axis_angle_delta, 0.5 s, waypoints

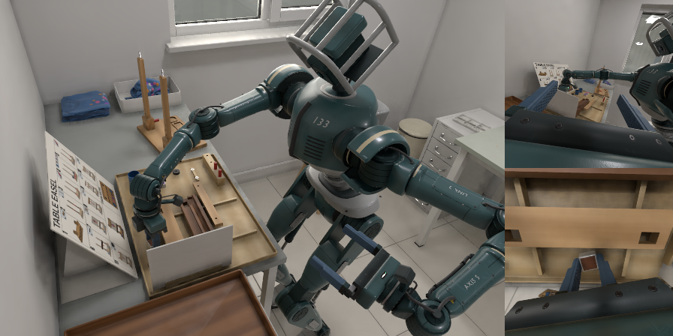R 591 -25 28, 0 0 -100, -22 98 0, 29. L 302 380 302, 34 -93 14, -94 -35 0, 110. Base. Camera 705 732 876, -39 -69 -61, -89 45 6

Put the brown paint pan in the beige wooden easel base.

right position: -1.3 -1.0 4.3; rotation: 0.01 -0.29 -0.96 0.2; gripper: 2.6
left position: 0.0 0.0 0.0
base: 0.0 0.0 0.0
